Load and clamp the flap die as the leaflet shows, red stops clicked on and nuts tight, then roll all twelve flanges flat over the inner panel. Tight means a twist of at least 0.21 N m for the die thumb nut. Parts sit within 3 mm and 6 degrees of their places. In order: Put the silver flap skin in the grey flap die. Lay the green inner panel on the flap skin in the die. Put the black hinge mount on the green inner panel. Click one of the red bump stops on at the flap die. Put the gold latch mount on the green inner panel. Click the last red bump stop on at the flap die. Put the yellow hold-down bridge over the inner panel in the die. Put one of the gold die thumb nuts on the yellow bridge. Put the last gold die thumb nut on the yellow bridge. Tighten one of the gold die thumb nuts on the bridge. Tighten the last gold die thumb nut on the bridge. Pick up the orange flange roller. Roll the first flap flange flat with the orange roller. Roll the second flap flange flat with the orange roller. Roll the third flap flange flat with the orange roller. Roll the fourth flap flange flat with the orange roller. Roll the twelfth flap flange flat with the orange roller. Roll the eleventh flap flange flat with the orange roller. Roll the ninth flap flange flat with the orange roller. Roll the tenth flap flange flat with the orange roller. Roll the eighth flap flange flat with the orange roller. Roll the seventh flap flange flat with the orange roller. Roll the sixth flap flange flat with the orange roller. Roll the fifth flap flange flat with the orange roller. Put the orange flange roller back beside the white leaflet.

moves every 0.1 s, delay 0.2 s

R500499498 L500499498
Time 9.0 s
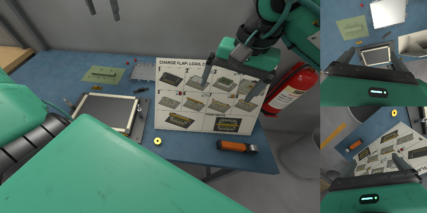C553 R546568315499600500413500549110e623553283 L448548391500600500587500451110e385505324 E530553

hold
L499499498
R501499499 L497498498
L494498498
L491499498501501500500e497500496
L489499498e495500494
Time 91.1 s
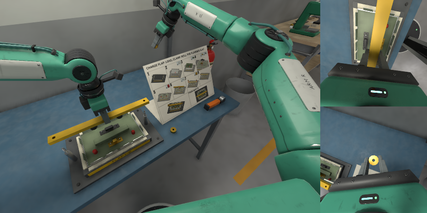C545 R493565431452585523544500590028e574538345 L449601328501600500555499417027e371519285 E490545

L501502499
hold
hold
hold
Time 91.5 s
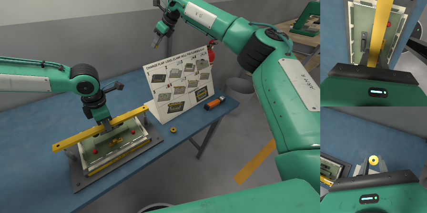C545 R492565431452585523544500590028e574538345 L448606328501600500555499417027e371521287 E490545

L500500500500499500500
L500502501
L500503501
L501503500
L501503499
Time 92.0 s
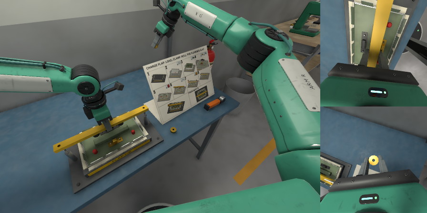C545 R492565431452585523544500590028e574538345 L448608329501600500556499417027e371521287 E490545

L501503498
L500504499
L500504499
L500504499
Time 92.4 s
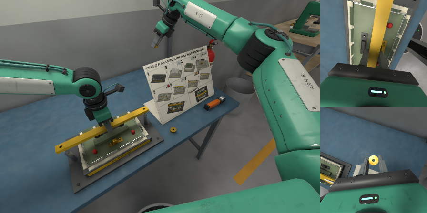C545 R492565431452585523544500590028e574538345 L449610329501600500556499417027e372523288 E490545

L500504499
L500504499
L501503500
L501503500
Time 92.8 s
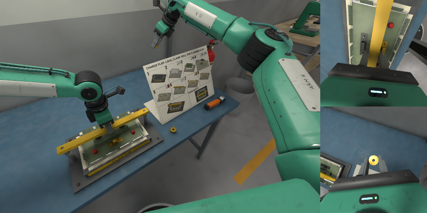C545 R492565431452585523544500590028e574538345 L448613329501600500556499417027e372524289 E490545

L500503499
L500498499
hold
hold
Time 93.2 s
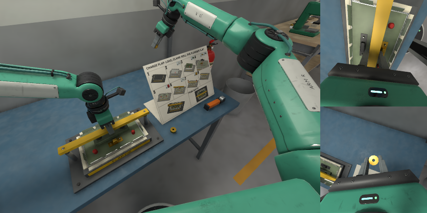C545 R492565431452585523544500590028e574538345 L448613329500600500556499417027e372524289 E490545

hold
hold
hold
hold
hold
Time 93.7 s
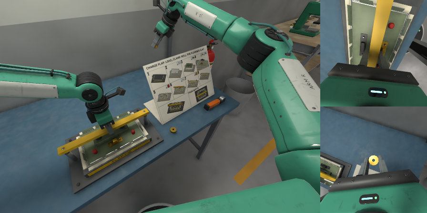C545 R492565431452585523544500590028e574538345 L449613329501600500556499417027e372524289 E490545

hold
L500499499
L500499498
L500500498
L500501499
L500502499
L501503499
L501504499
L501504499
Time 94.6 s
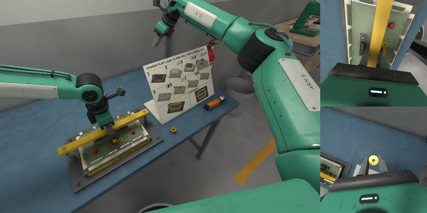C545 R492565431452585523544500590028e574538345 L448615329501600500556499417027e372525290 E490545

L500503499
L500502499
hold
hold
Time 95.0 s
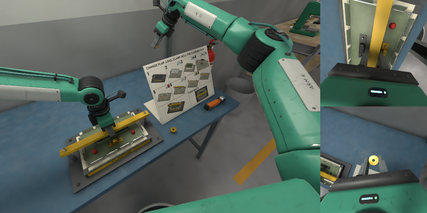C545 R492565431452585523544500590028e574538345 L449617329501600500556499417027e372526290 E490545

hold
L500498499
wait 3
L500499499500500500515
L500499499500500500511
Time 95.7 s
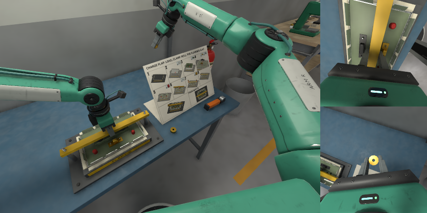C545 R492565431452585523544500590028e574538345 L449617329501600500556499417027e372526290 E490545

hold
hold
R500498497 L501498499
R499492489 L500489499
R498485478500499500500 L497480502
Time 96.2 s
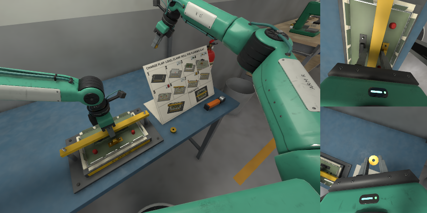C545 R492565431452585523544500590028e574538345 L448617329501600499556499417038e372526290 E490545

R496482461500497500500 L486479512
R494484447500496500500 L473484523
R493490441500496500500 L465492530e489504490
R492493439500496500500 L464500531
